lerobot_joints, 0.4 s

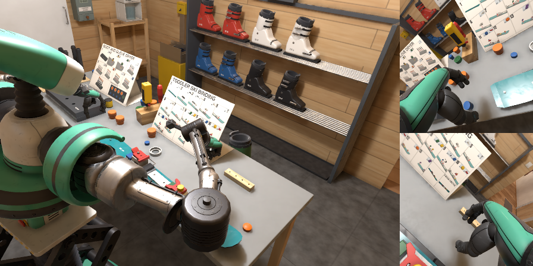R joints 92 91 -86 134 62 -62 49, 431 -296 177, 1 0 -100, 100 1 1, 47, tips 15 16 124, 24 78 126, 6 78 125, -10 40 66, -21 39 59. L joints 84 91 -79 133 61 -63 49, 434 299 172, 0 1 -100, -100 0 0, 63, tips 15 -8 125, 24 -85 125, 6 -86 126, -10 -40 66, -22 -39 60. Torso joints 256. Base. Camera -257 -683 817, 72 43 -55, 54 -84 5
{"right_j1.pos": 91.8, "right_j2.pos": 91.5, "right_j3.pos": -86.3, "right_j4.pos": 134.3, "right_j5.pos": 62.0, "right_j6.pos": -62.3, "right_j7.pos": 49.2, "right_grip.pos": 49, "right_thumb_x.pos": 15.3, "right_thumb_y.pos": 15.9, "right_thumb_z.pos": 124.4, "right_index_x.pos": 23.6, "right_index_y.pos": 77.9, "right_index_z.pos": 125.6, "right_middle_x.pos": 6.1, "right_middle_y.pos": 78.0, "right_middle_z.pos": 125.5, "right_ring_x.pos": -9.7, "right_ring_y.pos": 40.3, "right_ring_z.pos": 66.2, "right_little_x.pos": -21.1, "right_little_y.pos": 38.9, "right_little_z.pos": 59.3, "left_j1.pos": 83.9, "left_j2.pos": 90.6, "left_j3.pos": -79.3, "left_j4.pos": 133.2, "left_j5.pos": 61.2, "left_j6.pos": -62.8, "left_j7.pos": 49.5, "left_grip.pos": 65, "left_thumb_x.pos": 14.8, "left_thumb_y.pos": -8.1, "left_thumb_z.pos": 124.6, "left_index_x.pos": 23.8, "left_index_y.pos": -85.5, "left_index_z.pos": 125.4, "left_middle_x.pos": 6.3, "left_middle_y.pos": -85.9, "left_middle_z.pos": 125.6, "left_ring_x.pos": -9.7, "left_ring_y.pos": -40.0, "left_ring_z.pos": 66.1, "left_little_x.pos": -21.6, "left_little_y.pos": -39.3, "left_little_z.pos": 59.6, "t1.pos": 256.3, "forward.pos": 0.0, "left.pos": 0.0, "turn_left.pos": 0.0}

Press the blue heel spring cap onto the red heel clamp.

{"right_j1.pos": 91.8, "right_j2.pos": 91.4, "right_j3.pos": -86.3, "right_j4.pos": 134.3, "right_j5.pos": 62.0, "right_j6.pos": -62.4, "right_j7.pos": 49.2, "right_grip.pos": 49, "right_thumb_x.pos": 15.3, "right_thumb_y.pos": 16.3, "right_thumb_z.pos": 124.4, "right_index_x.pos": 23.5, "right_index_y.pos": 77.2, "right_index_z.pos": 125.6, "right_middle_x.pos": 6.1, "right_middle_y.pos": 78.0, "right_middle_z.pos": 125.4, "right_ring_x.pos": -9.8, "right_ring_y.pos": 40.4, "right_ring_z.pos": 66.4, "right_little_x.pos": -21.4, "right_little_y.pos": 38.8, "right_little_z.pos": 58.6, "left_j1.pos": 83.9, "left_j2.pos": 90.6, "left_j3.pos": -79.3, "left_j4.pos": 133.2, "left_j5.pos": 61.2, "left_j6.pos": -62.8, "left_j7.pos": 49.4, "left_grip.pos": 65, "left_thumb_x.pos": 14.8, "left_thumb_y.pos": -7.9, "left_thumb_z.pos": 124.6, "left_index_x.pos": 23.8, "left_index_y.pos": -84.8, "left_index_z.pos": 125.4, "left_middle_x.pos": 6.3, "left_middle_y.pos": -85.2, "left_middle_z.pos": 125.6, "left_ring_x.pos": -9.7, "left_ring_y.pos": -40.0, "left_ring_z.pos": 66.1, "left_little_x.pos": -21.4, "left_little_y.pos": -39.4, "left_little_z.pos": 59.6, "t1.pos": 256.2, "forward.pos": 3.8, "left.pos": 71.7, "turn_left.pos": -13.0}
